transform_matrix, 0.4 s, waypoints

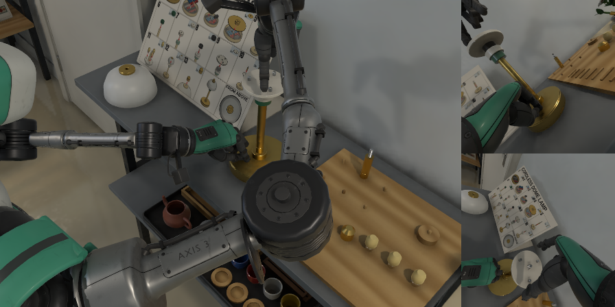R 609 -113 251, 0 -1 -100, 84 54 0, 96, tips 15 -9 124, 23 102 126, 7 103 125, -10 41 61, -22 39 55. L 565 -94 21, 46 -24 -86, -76 40 -51, 0, tips 9 -54 119, 16 -58 127, 6 -44 70, -10 -42 61, -21 -40 56. Base. Camera -13 -540 770, 55 45 -71, 64 -77 1
right matrix: -0.537 0.844 0.004 0.609 0.844 0.537 -0.011 -0.113 -0.011 -0.003 -1.000 0.251; gripper: 0.096; thumb: 0.015 -0.009 0.124; index: 0.023 0.102 0.126; middle: 0.007 0.103 0.125; ring: -0.010 0.041 0.061; little: -0.022 0.039 0.055
left matrix: -0.461 -0.762 0.455 0.565 -0.887 0.395 -0.237 -0.094 0.001 -0.514 -0.858 0.021; gripper: 0.000; thumb: 0.009 -0.054 0.119; index: 0.016 -0.058 0.127; middle: 0.006 -0.044 0.070; ring: -0.010 -0.042 0.061; little: -0.021 -0.040 0.056
base: 0.000 0.000 0.000

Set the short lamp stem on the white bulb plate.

right matrix: -0.537 0.844 0.000 0.616 0.844 0.537 -0.010 -0.122 -0.008 -0.005 -1.000 0.250; gripper: 0.076; thumb: 0.015 0.005 0.124; index: 0.024 0.093 0.125; middle: 0.007 0.091 0.125; ring: -0.010 0.041 0.066; little: -0.022 0.039 0.060
left matrix: -0.457 -0.781 0.427 0.567 -0.890 0.400 -0.220 -0.092 0.001 -0.480 -0.877 -0.001; thumb: 0.016 -0.048 0.122; index: 0.018 -0.042 0.122; middle: 0.007 -0.044 0.069; ring: -0.010 -0.041 0.061
